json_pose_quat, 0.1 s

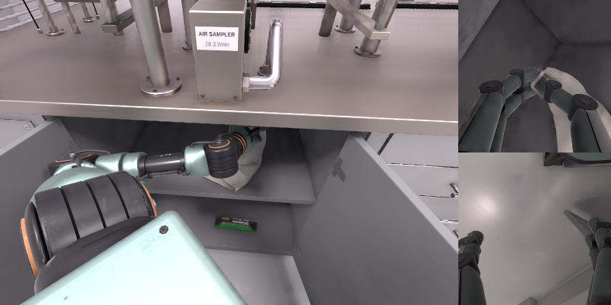R 328 -237 348, 0 0 -100, 0 100 0, 126, tips 0 -75 146, 12 74 147, -12 74 147. L 518 433 612, 88 41 -25, 9 -65 -76, 0, tips 0 9 146, 12 -3 147, -12 -3 147. Head 50 44. Camera 104 64 1021, 46 55 -70, 76 -64 0
{"right": {"position": [0.328, -0.237, 0.348], "rotation": [0.001, 0.000, -1.000, 0.000], "gripper": 0.126, "thumb": [0.000, -0.075, 0.146], "index": [0.012, 0.074, 0.147], "middle": [-0.012, 0.074, 0.147]}, "left": {"position": [0.518, 0.433, 0.612], "rotation": [0.379, -0.769, 0.178, -0.483], "gripper": 0.000, "thumb": [0.000, 0.009, 0.146], "index": [0.012, -0.003, 0.147], "middle": [-0.012, -0.003, 0.147]}, "head": [0.870, 0.769]}

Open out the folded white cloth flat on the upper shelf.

{"left": {"rotation": [0.379, -0.769, 0.178, -0.482], "thumb": [0.000, -0.015, 0.132], "index": [0.012, 0.017, 0.136], "middle": [-0.012, 0.016, 0.137]}}
